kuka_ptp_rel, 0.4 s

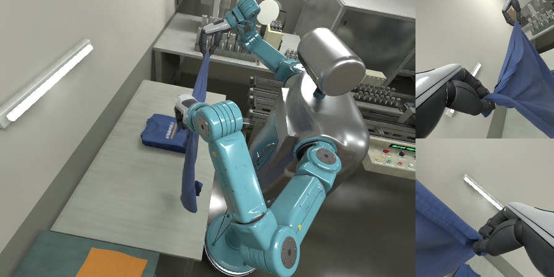R joints 93 46 -42 116 76 -102 54, 422 -189 782, 15 17 -97, 97 16 18, 0, tips 16 35 126, 22 51 126, 6 50 127. L joints 90 63 -46 106 106 -77 -1, 420 231 781, 19 -24 -95, -60 74 -31, 0, tips 16 -40 125, 20 -52 125, 6 -48 126. Torso joints 623. Base. Camera 342 680 1219, 1 -69 -73, -98 -15 13

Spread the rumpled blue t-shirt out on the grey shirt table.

R: GRIP(0.0)
